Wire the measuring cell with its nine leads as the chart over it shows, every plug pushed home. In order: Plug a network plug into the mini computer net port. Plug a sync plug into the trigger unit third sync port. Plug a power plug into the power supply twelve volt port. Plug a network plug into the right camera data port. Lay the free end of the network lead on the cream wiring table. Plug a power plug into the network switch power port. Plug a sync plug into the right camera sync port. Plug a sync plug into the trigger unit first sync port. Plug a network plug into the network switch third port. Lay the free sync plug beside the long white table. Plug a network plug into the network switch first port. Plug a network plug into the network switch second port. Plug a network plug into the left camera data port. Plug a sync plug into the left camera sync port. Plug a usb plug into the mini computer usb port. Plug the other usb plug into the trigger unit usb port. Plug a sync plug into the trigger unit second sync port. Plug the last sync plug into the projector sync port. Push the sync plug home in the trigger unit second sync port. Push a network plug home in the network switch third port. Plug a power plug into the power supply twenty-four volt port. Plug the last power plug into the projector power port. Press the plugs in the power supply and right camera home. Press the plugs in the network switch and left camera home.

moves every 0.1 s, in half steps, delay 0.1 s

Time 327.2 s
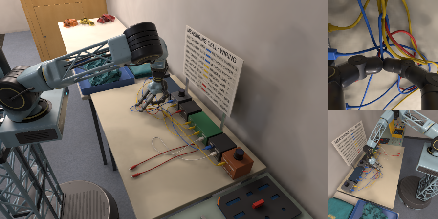C539 R492716534497600507411500455000t500488659i530620661m500508662r470620662e484580435

R505502497498508499500t500507496i500496503m500490494r500499500
R511504493494514498500t500509494i500492506m500486491r500496503
R514506490493520496500r500493505
R517508486493522496500i500492506r500495504
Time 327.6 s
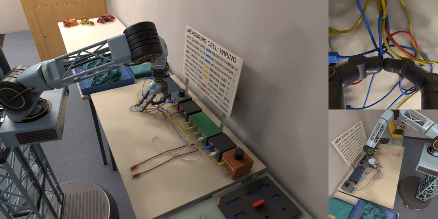C539 R494716533497600505409500460000t500488659i530617664m500508661r470616665e484580437

R514506488494520498500i500492505r500497502
R511506491496514499500i500492505r500499500
R508502494496508499500i500493504r500501499
Rt500504496i500502499m500492494r500505496
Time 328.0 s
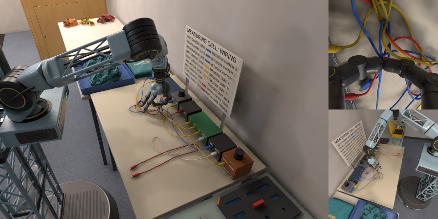C539 R496718531500600502404500472000t500488659i530607670m500508661r470607671e483578439

Rt500496498i500513491m500504497r500510493
R501502498t500490499i500519486m500511499r500516488
Rt500490500i500514489m500513500
Ri500510492m500511501r500512491
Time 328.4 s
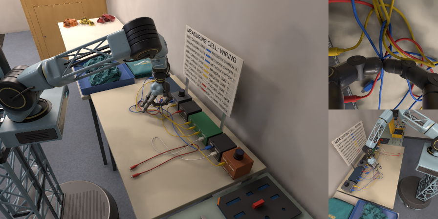C539 R497718531500600500404500474002t500485657i530615665m500511659r470610669e483578440

Rm500505500
Rm500501500
R500498500r500505495
R500492500t500498500m500501500e500500494
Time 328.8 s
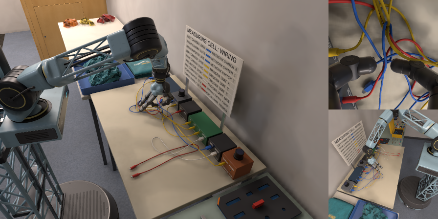C539 R497718531500600500404500474020t500478658i530625656m500521660r470621661e483578440

R500482500e499494491
R500470500e495486490
R501460498
R499454489
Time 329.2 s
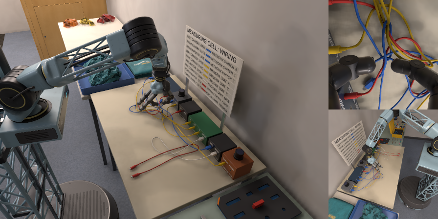C539 R497715531500600501404500474022t500476658i530625657m500522660r470624657e482577438

R500452481500502500500
R499468483
hold
hold
